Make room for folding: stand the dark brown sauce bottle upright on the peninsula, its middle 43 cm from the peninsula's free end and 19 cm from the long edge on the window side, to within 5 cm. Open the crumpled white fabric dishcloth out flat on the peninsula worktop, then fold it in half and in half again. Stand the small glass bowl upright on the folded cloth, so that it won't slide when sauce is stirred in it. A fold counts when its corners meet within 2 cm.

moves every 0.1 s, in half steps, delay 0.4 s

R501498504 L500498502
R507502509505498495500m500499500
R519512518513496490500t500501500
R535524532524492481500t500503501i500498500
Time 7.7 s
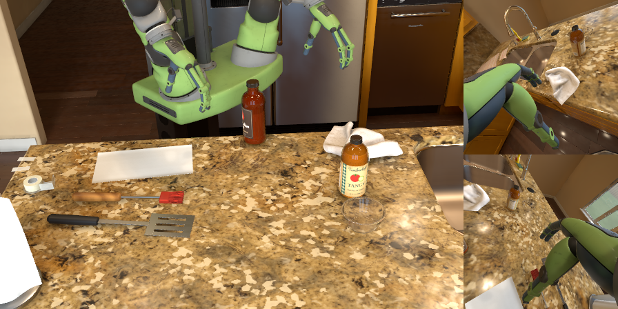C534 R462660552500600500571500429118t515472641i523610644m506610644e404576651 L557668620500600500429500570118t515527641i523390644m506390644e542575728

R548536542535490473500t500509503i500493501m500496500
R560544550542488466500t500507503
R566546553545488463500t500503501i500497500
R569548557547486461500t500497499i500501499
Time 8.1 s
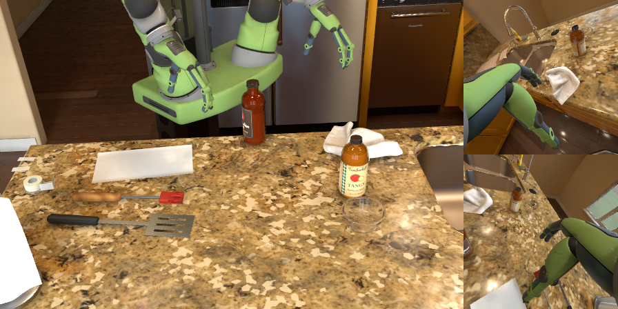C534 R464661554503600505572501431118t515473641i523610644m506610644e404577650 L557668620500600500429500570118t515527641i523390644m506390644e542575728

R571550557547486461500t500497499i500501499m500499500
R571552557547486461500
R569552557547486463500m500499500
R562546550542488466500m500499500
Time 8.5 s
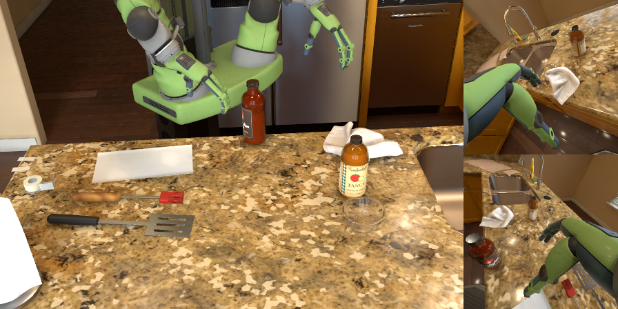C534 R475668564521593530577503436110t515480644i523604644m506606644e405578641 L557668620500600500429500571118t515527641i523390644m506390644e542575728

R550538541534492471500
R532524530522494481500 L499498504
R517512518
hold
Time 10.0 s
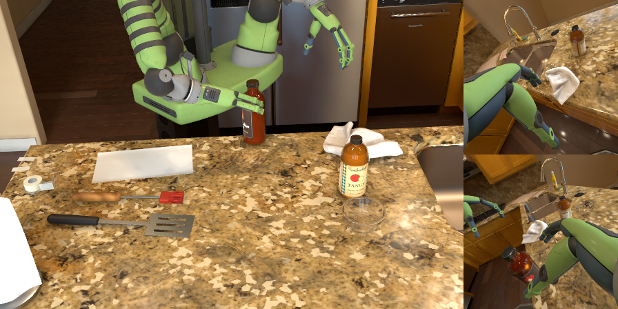C534 R494680580541562567585500447113t515477643i523605644m506605644e421583616 L557668620500600500429500571118t515527641i523390644m506390644e542575728

R509514521t500506502i500495501m500498500
R517524534t500502500i500497500
R522534541t500506501i500496500m500498500
R525538547t500515503i499490501m500494500
R525540549t500502499i500497500m500495500
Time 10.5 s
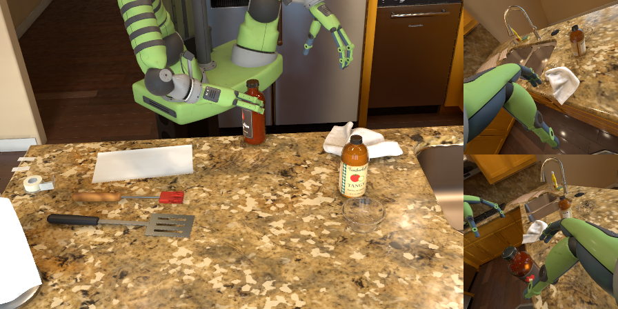C534 R494680580541562567585500447112t515477643i523604644m506605644e421583616 L557668620500600500429500571118t515527641i523390644m506390644e542575728

R525540549t500497499m500499500
R525538547t500504500i500495499m500497500
R522534541t500499499i500500499m500498500
R519524534t500500498i500501500
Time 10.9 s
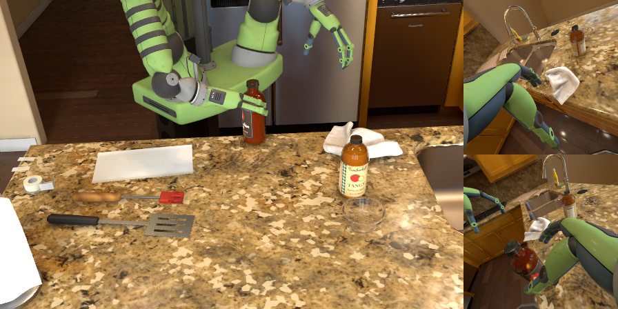C534 R498686586541561567585500447099t515486645i523598644m506601644e422583615 L557668620500600500429500571118t515527641i523390644m506390644e542575728

R511514521t500496497
Rt500498498
hold
Rt500503501i500497500m500497500
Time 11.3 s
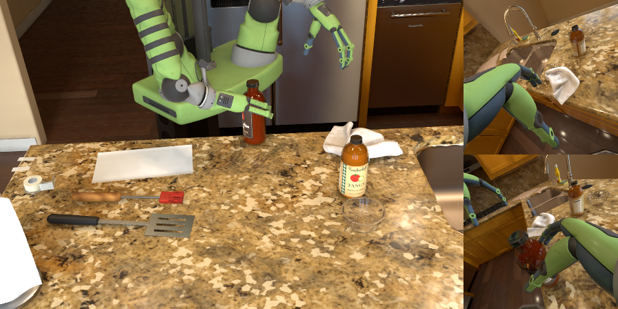C534 R502693594541561567585500447092t515488646i523593644m506597644e425584613 L557668620500600500429500571118t515527641i523390644m506390644e542575728

Rt500506500i500492500m500492500
Rt500511499i500488500m500488500
Ri500488500m500488500
Ri500488500m500488500
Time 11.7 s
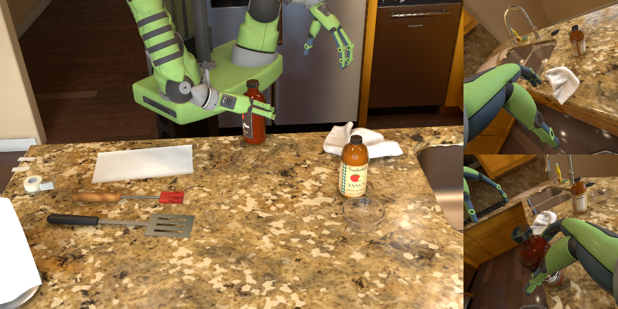C534 R504695596541562567585500447097t515485645i523596644m506597644e426584612 L557668620500600500429500571118t515527641i523390644m506390644e542575728

Ri500495500m500499500
Rt501502501m500498499
Rt501516507i499487498m500492498
Rt501529507i498478496m500486497
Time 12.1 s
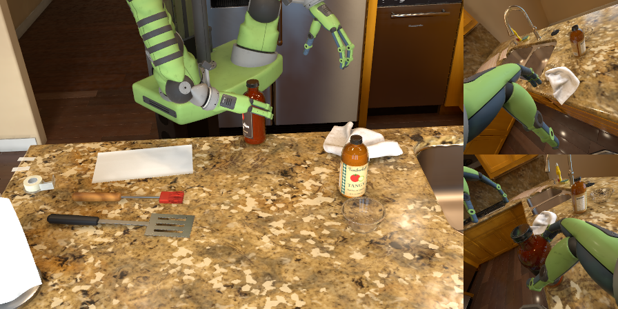C534 R504695596541562567585500447076t515494647i523584644m506585644e426584612 L557668620500600500429500571118t515527641i523390644m506390644e542575728

Rt501533504i498478495m500486497
R499496504i498478495m500486497
R499488504
R501476504
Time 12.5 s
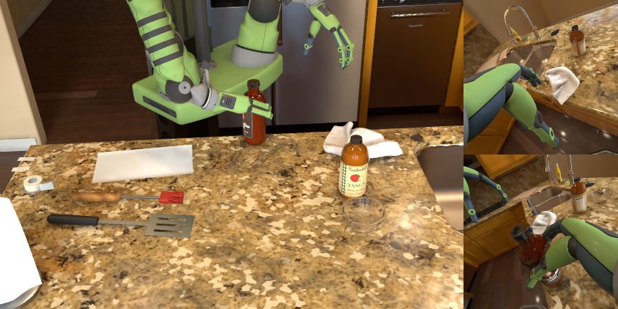C534 R504695596542562567585500447076t515492646i523582644m506585644e426584612 L557668620500600500429500571118t515527641i523390644m506390644e542575728

R500460502t504526501
R500448502
R498446500
R500454502
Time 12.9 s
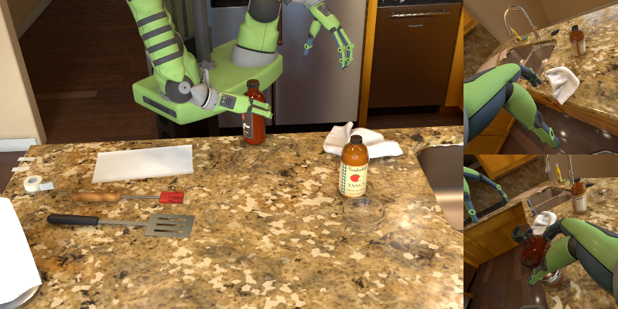C534 R503695596542562567585500447069t513499648i523581644m506584644e425584612 L557668620500600500429500571118t515527641i523390644m506390644e542575728

R500470502
R500484502
hold
hold
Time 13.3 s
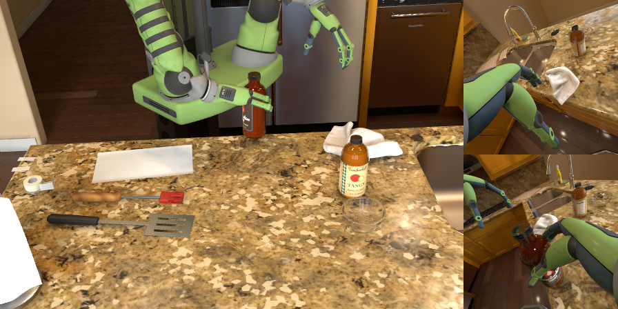C534 R504688597541562567585500447074t514495646i523583645m506586645e422582618 L557668620500600500429500571118t515527641i523390644m506390644e542575728

R488490484500506500500
R476482461500512500500
R460474431498520500500
R449472412498526498500
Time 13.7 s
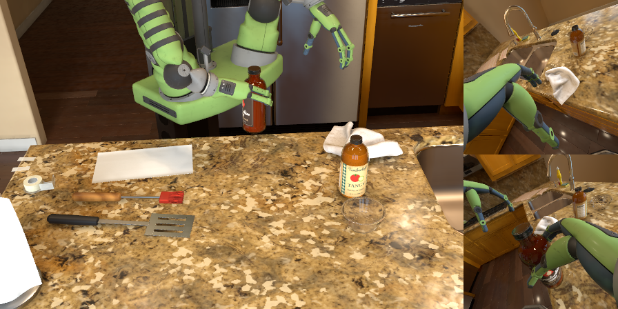C534 R504685596541562567585500447075t514495645i523583645m506586645e420581620 L557668620500600500429500571118t515527641i523390644m506390644e542575728

R441474399500530498500
R439480393500532500500t504531504
R436488392500532500500
R436492390498532500500
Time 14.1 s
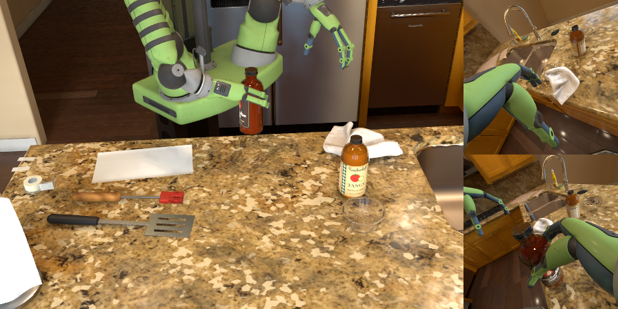C534 R501683590545562565582500442075t514495645i523583645m506586645e419581621 L557668620500600500429500571118t515527641i523390644m506390644e542575728

R436496390500534500500
R438494389500534500500
R438496391500534500500
R438494391498534500500
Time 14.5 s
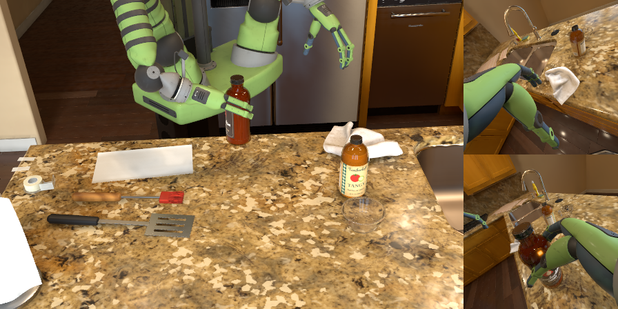C534 R491680571557561555570500428074t515496646i523583645m506586645e417581621 L557668620500600500429500571118t515527641i523390644m506390644e542575728

R436496392498534500500
R438496391498534500500t502529503i498474493m500483495
R438496391498534500500
R438494391498534500500
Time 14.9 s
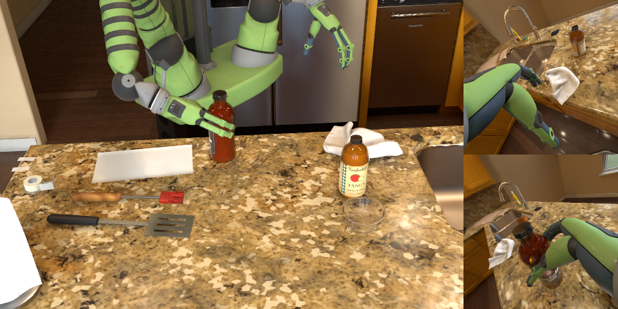C534 R481679551567561543554500416073t515497646i523584645m506586645e417584616 L557668620500600500429500571118t515527641i523390644m506390644e542575728

R438494391500534500500
R440494391500532500500
R440494391500534500500
R440494391498534500500
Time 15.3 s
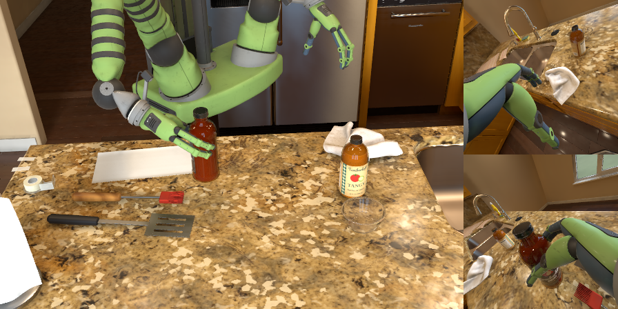C534 R470680530574561528536500407074t515497646i523584645m506586645e418587610 L557668620500600500429500571118t515527641i523390644m506390644e542575728

R438494391498534500500
R440494391498534500500
R440498391498534500500
R443502393498534500500
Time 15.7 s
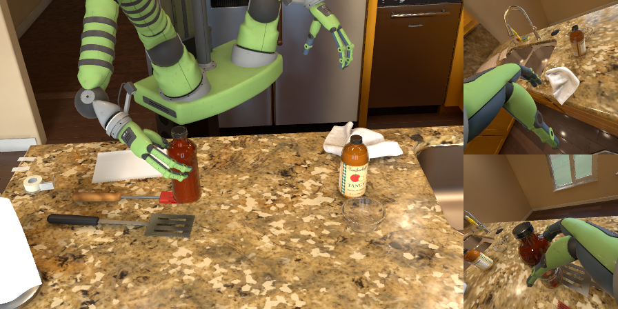C534 R460680510578561514517501401074t515497646i523584645m506586645e420591603 L557668620500600500429500571118t515527641i523390644m506390644e542575728

R443512395498534500500
R445522399498532500500
R453532412498528500500
R462538429498524500500e513556452
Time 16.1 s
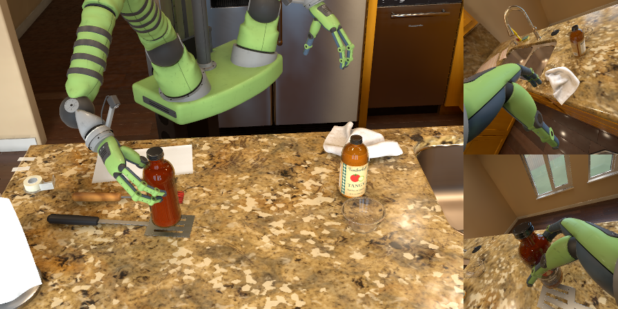C534 R450680489579561498497501400074t515497646i523584645m506586645e421597595 L557668620500600500429500571118t515527641i523390644m506390644e542575728

R475542453498516500500t501530503e511546462
R486540474498510500500
R495534491
R498524500
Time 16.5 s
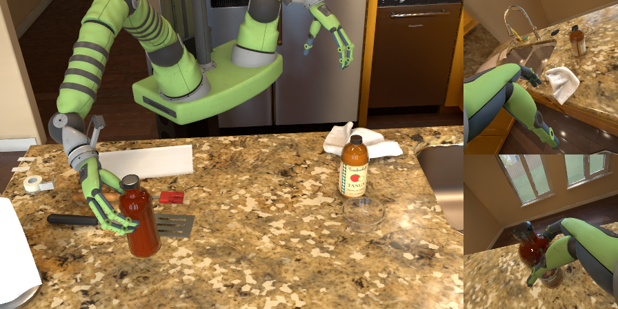C534 R440684470577562483479500402074t515497646i523584645m506586645e422607586 L557668620500600500429500571118t515527641i523390644m506390644e542575729

R499512504
hold
hold
hold
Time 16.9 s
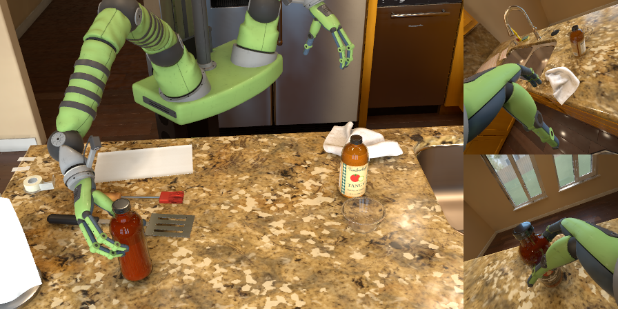C534 R437693462576561477471500404073t514497646i523584645m506586645e423614580 L557668620500600500429500571118t515527641i523390644m506390644e542575729

hold
Rt504530504
R500492502
hold
hold
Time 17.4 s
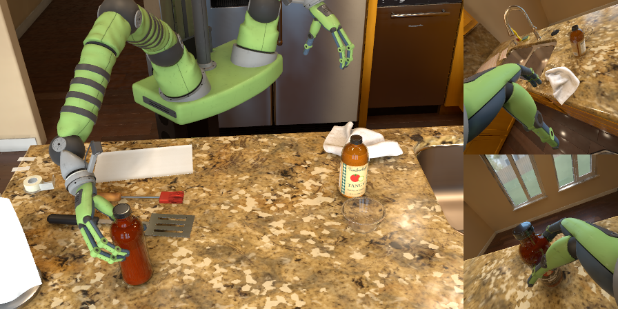C534 R437694463576561477471500404073t514497646i523584645m506586645e423615579 L557668620500600500429500571118t515527641i523390644m506390644e542575729

hold
R501496504t501519502i499480496m500487497
Rt500506501i500493499m500495499
Rt500499500i500501500m500501500
Rt501497498i500502500m500502500
Rt501498498i500502500m500502500
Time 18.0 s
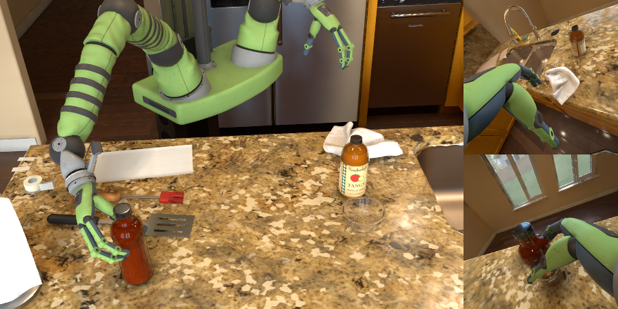C534 R437694462576561477471500404068t515501649i523583644m506585644e423615579 L557668620500600500429500571118t515527641i523390644m506390644e542575729

Rt501499499i500502500m500502500
Rt501496499i500506500m500507500
Rt502487498i500516499m500514499
Rt502482496m500512499
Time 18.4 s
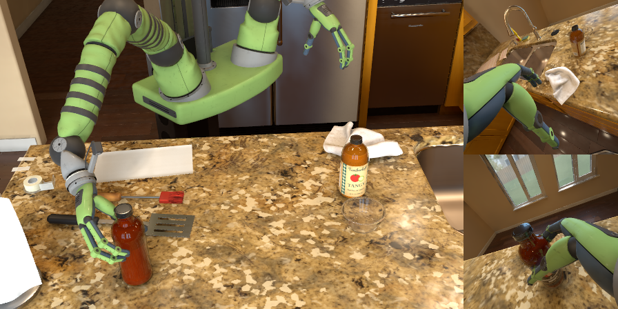C534 R437694462576561477471499404074t514498648i523585644m506587644e423615579 L557668620500600500429500571118t515527641i523390644m506390644e542575729

Rt501480494i500508499m500505499
Rt499492498i500501500
Rt499499500i500499500
Rt499506501i500499500
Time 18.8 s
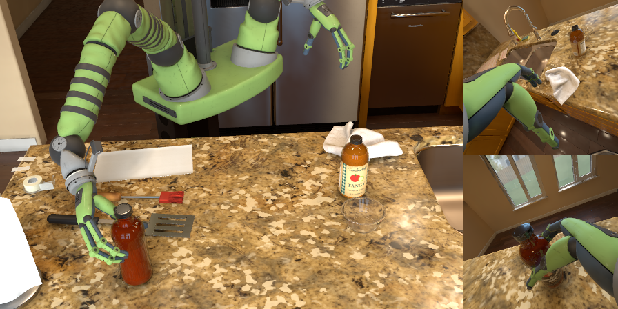C534 R437694463576561477471499404090t515490645i523593644m506596644e423615579 L557668620500600500429500571118t515527641i523390644m506390644e542575728

Rt500506500
Rt500504500
hold
hold
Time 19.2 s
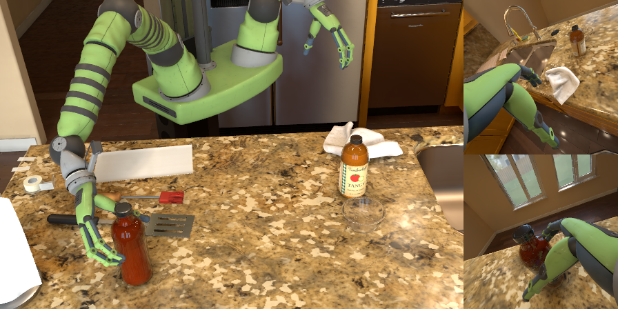C534 R437694462576561477471499404111t515476642i523601644m506601643e423615579 L557668620500600500429500571118t515527641i523390644m506390644e542575728

hold
R499494504
R489486506
R475476510
R460464516
R450456519
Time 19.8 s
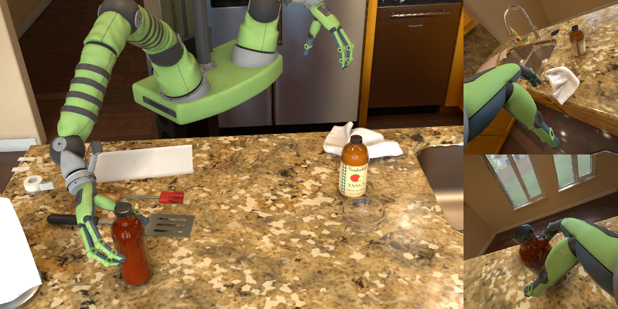C534 R437694463576561477471500404104t515482643i523601644m506601643e423615579 L557668620500600500429500571118t515527641i523390644m506390644e542575728

R443452522
R442450520
R450456519
R462464515
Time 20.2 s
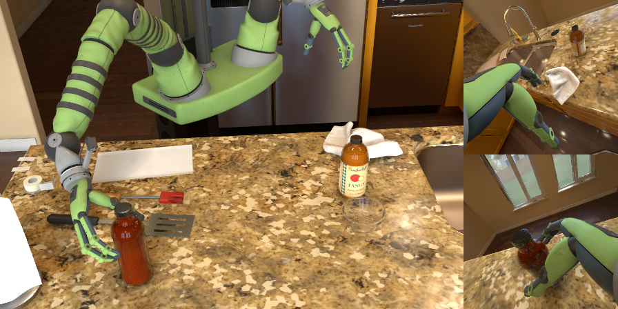C534 R433691463576561477471499404104t515482643i523601644m506601643e422613581 L557668620500600500429500571118t515527641i523390644m506390644e542575728

R475478510
R489488506
hold
hold
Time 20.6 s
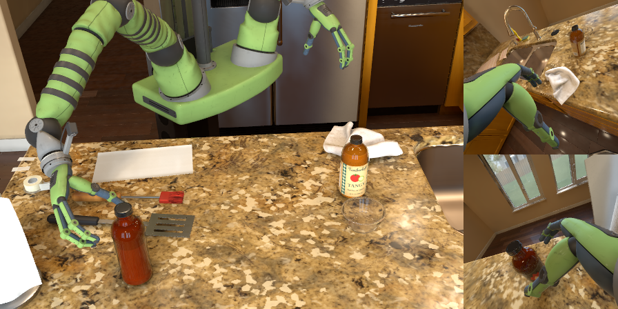C534 R424683466576561477471499404104t515482643i523601644m506601643e419610584 L557668620500600500429500571118t515527641i523390644m506390644e542575728

R491478507 L504506499500508500500t500498501i500503500m500503500
R478458513 L507516495500518500500t500496501m500502500
R469434523500498502500 L512530488500530500500t500486505i499510502m500505501
R472426532500494502500t500503500i500497500m500497500 L516536484498538500500t500498501i500504500m500504500
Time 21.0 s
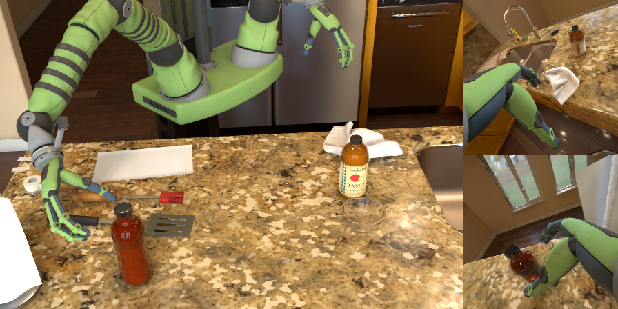C534 R420681467576561477471499404104t515482643i523601644m506601643e417609585 L557668620500600500429500571118t515527641i523390644m506390644e542575728

R493434549501488504500t500504501m500498500 L519542479498544500500t500496500i500507500m500509500
R516450568501482504500t500513503i500491501m500495501 L521546479498548500500t500496501i501508499m500511500
R544470587501474506500t499501502i500495500m500496500 L519548477500548500500t500492501i500510500m500512500
R560482597499470506500t500501500i500495500m500493500 L521546479498548500500t500491500i500511500m500512500
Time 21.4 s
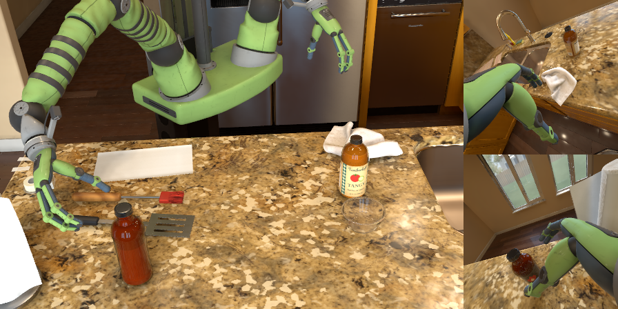C534 R417674469575562477472500404104t515482643i523601644m506601643e416607587 L558672618500600501438500578109t515519644i523397645m506394644e543576727

R573490601499468508500t500501498i500496500 L519546477498548500500t500494499i500511500m500512500
R573492603499468508500t500506498i500493500m500493500 L521544477498548500500t500496499i500511500m500512500
R575492605501466508500t500511499i500495500 L518548473498544500500t500495500i500512500m500512500
R575492605501466508500t500511500i500494500m500493500 L516552471500540500500t500492499i500512500m500512500
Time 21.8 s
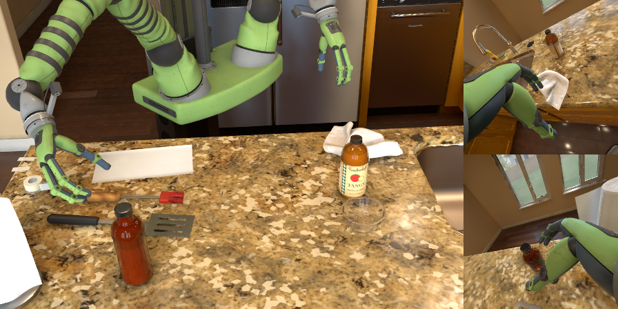C534 R420666481576564486483499402091t515488645i523593644m506595644e415599595 L562680614501600501463500593091t515513645i523407644m506407644e549578723

R575494603501466508500t500510502i500495500m500490500 L511560466500530502500t500491500i500511500m500505500
R575494603499466508500i500493500m501488500 L507564463500520502500t500493501i500506500m500506500
R573494603499466508500t500505501i500490500m501490500 L503562463t500490501i500503500
R573492603501466508500t500506501i500493500 L502550467t500490501
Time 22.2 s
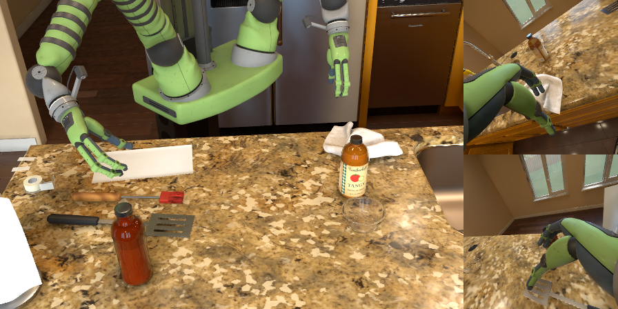C534 R433666500574567500502498400078t515494644i523587644m506588644e415590606 L565688609501600500490500599071t515508645i523422644m506422644e561584719

R573492603501466508500t500511501i500491500m500495500 L499530482t500489501
R570492599501468508500t500511501i500495500m500495500 Lt500494501i500505498m500503499
R562494584499474506500t500504500i500495500m500495500 L500502502t500485502i499511497m500506498
R548494566501480504500t500504500i500495500m500495500 Lt499500500i500499500m500500499
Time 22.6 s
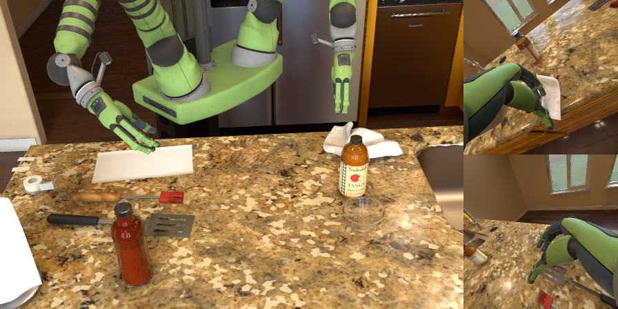C534 R446665518569571514522498402058t515503646i523577644m506575644e413584616 L566700603500600501501499600052t515497646i523430644m506430644e570593710

R528496541500488502500t500507501i500495499m500498500 Lt500501499m500497500
Rt500502500i500498500m500499500 Lm500496501
R503498508t500507501i500495499m500497500
R501498504500498500500t500498499i500500501m500499500
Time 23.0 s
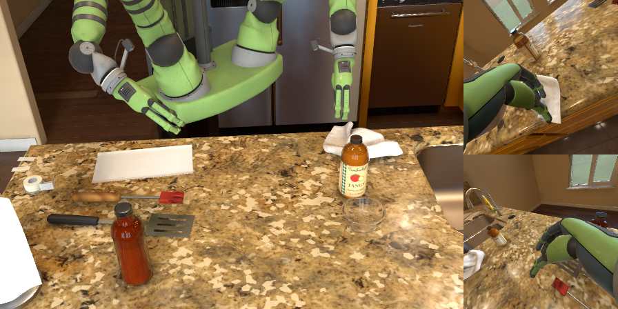C534 R457664535562574525539499408042t515512646i523570644m506569644e411581626 L566702601500600500501500600033t515484647i523438642m506434643e571595706

Ri500501500
Rm500501500
Rt500499500
hold
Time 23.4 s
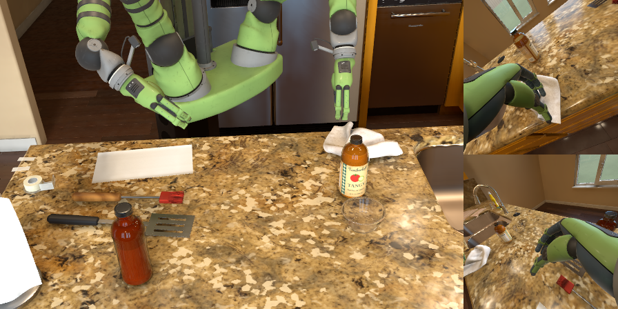C534 R460664538561574528542500409032t515518647i523564643m506565644e410580628 L566702601500600500501500600041t515487646i523431644m506430643e571595706

L499496504
hold
hold
L501498504
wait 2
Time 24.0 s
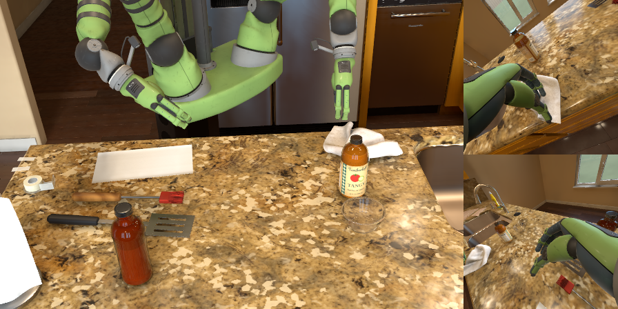C534 R460664538560574529543500410036t515515646i523566644m506566644e410580628 L566702601500600500501500600041t515487646i523431644m506430643e571595706

L500508502
L500520502
L500536502
L500544502
L500552502
L498552500
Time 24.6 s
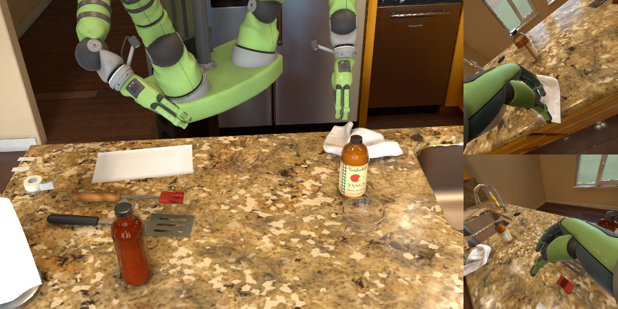C534 R460664538560574529543500410036t515515646i523566644m506566644e410580628 L566702601500600500501500600041t515487646i523431644m506430643e571595706

L500546500
L500538502
L500522500
L500512498
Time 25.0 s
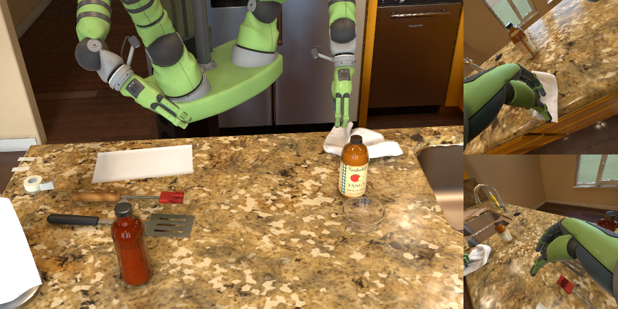C534 R460664538560574529543500410036t515515646i523566644m506566644e410580628 L566710601500600501501499600041t515487646i523431644m506430643e570597702

L499504490
R500498502 L500504484
L500504474
L500504468t500497500i500500501
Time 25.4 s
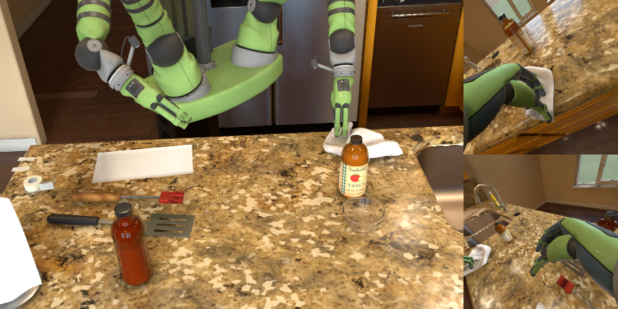C534 R460664538560574529543500410036t515515646i523566644m506566644e410580628 L566717600500600500501500600042t515488646i523431644m506430643e569599698

L500504468t500488501i500504499m500502499
R500498502 L501506476t501478502i499510497m500505499
L502506488t501470501i498515495m500508498
Lt501478501i499510498
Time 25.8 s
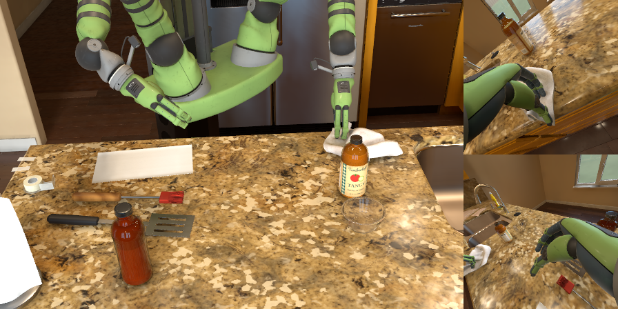C534 R460664538560574529543500410036t515515646i523566644m506566644e410580628 L566717598500600501501499600047t515493646i523432643m506431643e569600696

Lt501488500i500504500m500505500
Lt501497500i501501502m500505501
Lt501499500i501500502
Lt501500500m500503501
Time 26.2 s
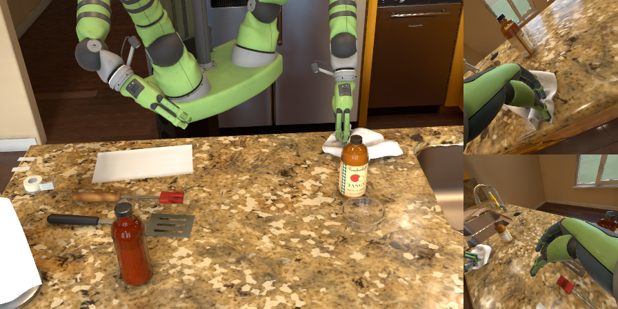C534 R460665538561574529543500410036t515515646i523566644m506566644e410580628 L566717593500600501501499600026t515480647i522442641m506436642e570603694

Li500500501m500502501
Lt500499500i500501501
Lt500493500i500504499m500503499
Lt501487500i499508498m500505499
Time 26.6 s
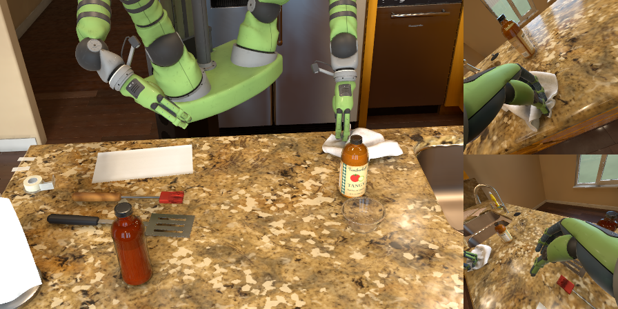C534 R460665538560574529543500410036t515515646i523566644m506566644e410580628 L566716593500600501501499600013t515472647i522446642m506442642e570603693

Lt501486500i499508498m500505499
Lt501487499m500504499
Lt501487499i499506498m500504499
hold
Lt501486499i499506498m500504499
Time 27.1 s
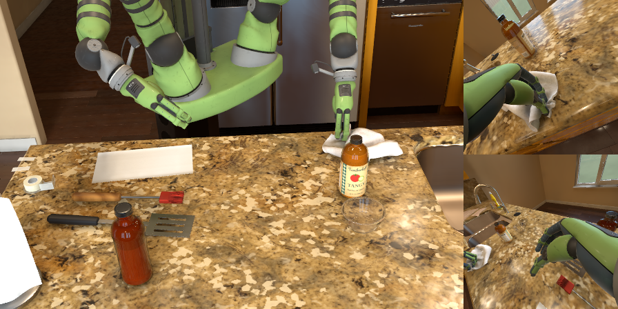C534 R460664538561574529543500410036t515515646i523566644m506566644e410580628 L566717593500600500501500600008t514471647i522450642m506446642e570603693

Li499506498
Lm500504499
L501504504t502485499i499507498
R505498503 L501492504
R511500505 L501474504m500504499
R519502507 L496450499498498500500t501484499
R523504509 L489430493498496500500i498507497m500505498
R525504509 L477416479498490500500
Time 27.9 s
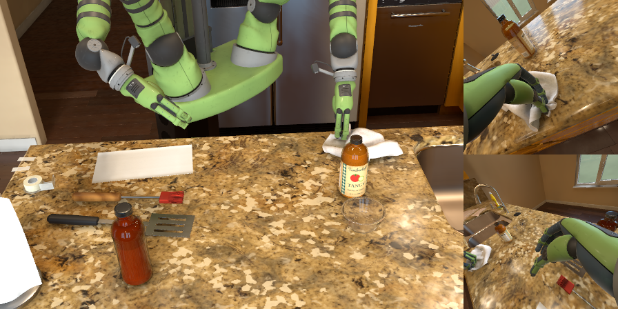C534 R460664538561574529543500410036t515515646i523566644m506566644e410580628 L566717593500600500501500600003t514469646i523452643m506450643e570603693

R527506508 L463412465500484500500
R527506508 L451408450500478498500m499505498
R527506508 L442408444500474498500e424474474
R527506508 L439408440500474500500e425482470
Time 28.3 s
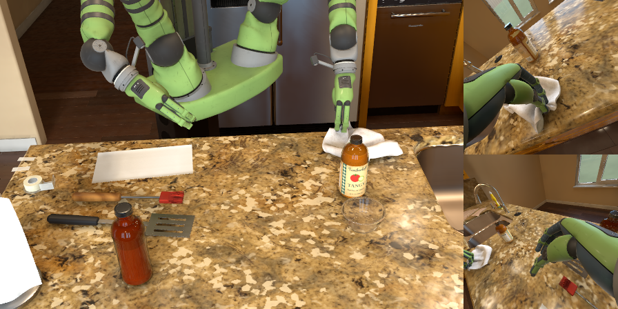C534 R463665539561574529543500410036t515515646i523566644m506566644e410580628 L565708592500600500500500600002t514469646i522452643m507450643e569600696

R529506508 L439408438500472500500e429490468
R529506508 L439408438500472500500
R529506508 L437408438500472498500
R527506508 L437408438500472498500
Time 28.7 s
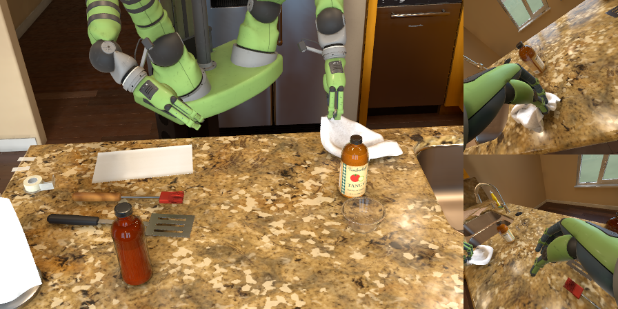C534 R467667540560574529543500410036t515515646i523566644m506566644e411580628 L557693583500600500487500599002t514468646i522452643m506450643e558594695

R527506508 L437410438500472498500
R523504507 L439408438500472500500
R519502507 L437408438498472500500
L439410440498474500500
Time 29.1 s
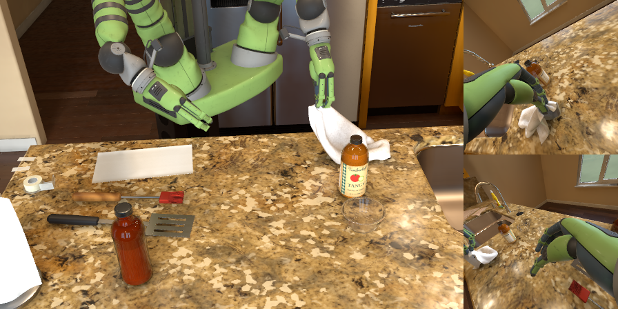C534 R473668541560574529543500410036t515515646i523566644m506566644e412580627 L546677571500600500470500595002t513468646i522452643m506450643e546593689

L441414442500474498500
L451426450500478498500i499507497
L458442461500482498500
L477464481
